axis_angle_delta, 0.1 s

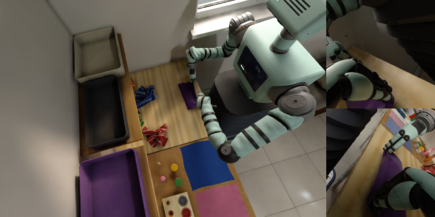R 265 -222 34, 0 0 -100, 27 96 0, 0, tips 12 42 104, 19 44 106, 3 37 105. L 269 -48 35, 0 0 -100, 29 96 0, 0, tips 14 -36 105, 20 -44 106, 4 -42 107. Base. Camera 568 332 955, -4 -40 -92, -96 25 -7

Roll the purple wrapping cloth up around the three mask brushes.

right position: -0.6 0.0 -0.3; rotation: 0.47 0.87 0.15 0.1; thumb: 0.2 1.3 -0.5; index: -0.3 -1.0 -0.4; middle: 0.1 -0.3 -0.2
left position: -0.6 0.0 -0.4; rotation: 0.02 0.03 -1.00 2.9; thumb: 0.1 -1.9 -0.6; index: -0.4 1.2 -0.5; middle: 0.0 0.8 -0.4
base: 0.0 0.0 0.0
